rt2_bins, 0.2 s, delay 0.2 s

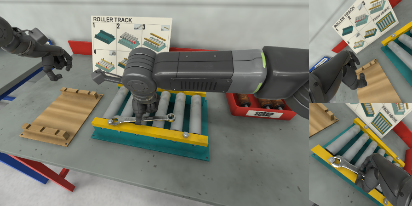R 439 136 80, -31 4 -95, 95 11 -30, 4, tips 19 32 107, 18 59 107, 6 45 63, -10 43 56, -22 41 51. L 520 429 172, 0 0 -100, -100 -1 0, 17, tips 17 -24 107, 17 -70 108, 7 -43 74, -10 -40 66, -21 -39 59. Base. Camera 162 21 456, 69 16 -71, 20 -98 -3

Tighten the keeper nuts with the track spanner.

0 128 129 128 128 121 128 255 128 128 128 128 128 128 128 128 128 128 128 128 128 128 128 128 128 128 128 128 128 207 128 128 128 128 128 128 128 128 128 128 128 128 128 128 128 128 128 128
